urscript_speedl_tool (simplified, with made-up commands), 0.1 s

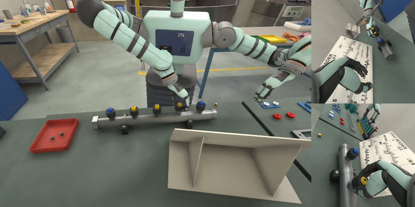R 106 412 465, 0 100 0, 76 0 -65, 29, tips 12 19 104, 20 60 105, 5 61 105. L 412 339 426, 0 100 0, 87 0 49, 24, tips 12 -21 104, 20 -58 105, 6 -58 105. Base. Camera 528, 0 65 76, 100 0 0

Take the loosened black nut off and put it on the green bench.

right: speedl(in_tool([-0.004, 0.000, -0.005, 0.02, -0.02, 0.07]), a=5)
right: rq_move(210)
right: set_thumb([0.000, -0.011, 0.010])
right: set_index([0.000, 0.000, 0.000])
right: set_middle([0.003, 0.022, 0.010])
left: speedl(in_tool([0.000, 0.000, 0.000, 0.00, 0.00, 0.00]), a=5)
left: rq_move(177)
left: set_thumb([0.000, 0.000, 0.000])
left: set_index([0.000, 0.000, 0.000])
left: set_middle([0.000, 0.000, 0.000])
set_base([0.000, 0.000, 0.00])
